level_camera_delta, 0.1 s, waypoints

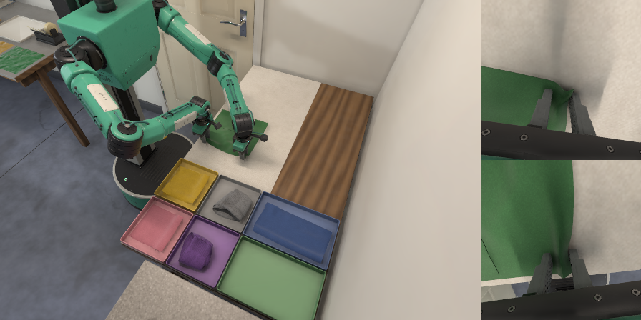R -165 1000 911, 2 100 5, -42 6 -91, 25. L 15 1000 811, 2 100 4, -42 5 -91, 25. Base. Camera 1013, 0 79 61, 100 0 0

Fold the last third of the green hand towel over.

R501501500499500500499 L502503502500500501499 B500500500
